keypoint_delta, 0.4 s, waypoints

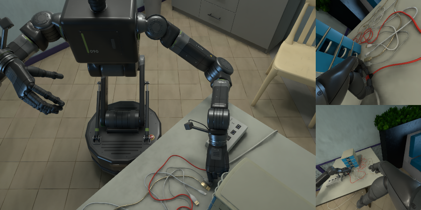R -282 488 480, 75 63 20, 25 1 -97, 96, tips 15 -12 123, 21 106 124, 4 106 125, -13 107 122, -28 104 102. L 206 829 382, 19 98 -4, 22 0 98, 6, tips 17 -29 107, 19 -56 108, 6 -44 65, -10 -42 57, -22 -41 52. Camera 826, 0 76 65, 100 0 0

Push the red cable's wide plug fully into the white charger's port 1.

R501500499 L500488500499500494502500506t501498498i501505498m500501500r500500500l500500500
